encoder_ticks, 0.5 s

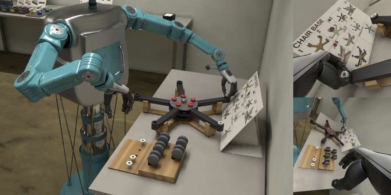R joints 61 57 -31 85 99 -96 -51, 473 -345 369, 0 0 -100, 26 97 0, 46, tips 15 16 125, 23 77 125, 6 77 126. L joints 61 58 -82 44 127 -34 -52, 535 537 110, 2 -3 -100, -98 21 -2, 16, tips 15 -31 124, 24 -62 125, 6 -62 125. Torso joints 387. Base. Camera 1126 -1109 941, -51 73 -46, 81 58 2
2745,2691,1694,3017,3180,953,1464,46,15,16,125,23,77,125,6,77,126,2740,2708,1114,2544,3496,1661,1457,16,15,-31,124,24,-62,125,6,-62,125,387,0,0,2048

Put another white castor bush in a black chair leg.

2745,2690,1693,3016,3179,953,1464,46,15,16,125,23,77,125,6,77,126,2741,2703,1113,2537,3493,1660,1456,21,15,-28,125,24,-65,125,6,-65,126,387,0,0,2048
